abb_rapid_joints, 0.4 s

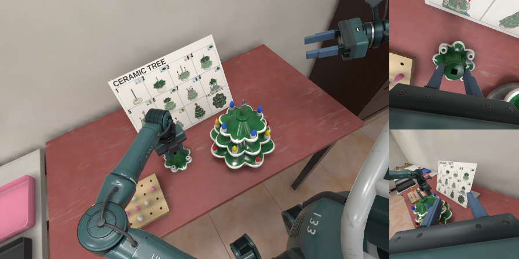R joints 113 82 -90 111 -46 41 -32, 484 -246 1112, 59 76 -26, 79 -61 0, 56. L joints 109 40 -113 86 -75 80 48, 522 232 853, 0 0 -100, 11 -99 0, 42. Torso joints 259. Base. Camera 128 231 1518, 56 -13 -82, -43 -89 -15
T_ROB_R: MoveAbsJ [113.0,81.6,-90.1,110.6,-45.7,40.5,-31.9], vmax, fine, tool0;
T_ROB_R: g_MoveTo 55.7;
T_ROB_L: MoveAbsJ [108.7,40.3,-113.2,86.3,-75.0,80.3,48.4], vmax, fine, tool0;
T_ROB_L: g_MoveTo 41.6;
Set_torso [258.7];
Set_base [0.0,0.0,0.0];

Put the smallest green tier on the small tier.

T_ROB_R: MoveAbsJ [113.0,81.7,-90.1,110.6,-45.7,40.5,-32.0], vmax, fine, tool0;
T_ROB_L: MoveAbsJ [109.3,40.3,-113.0,86.2,-74.7,80.9,48.3], vmax, fine, tool0;
T_ROB_L: g_MoveTo 31.7;
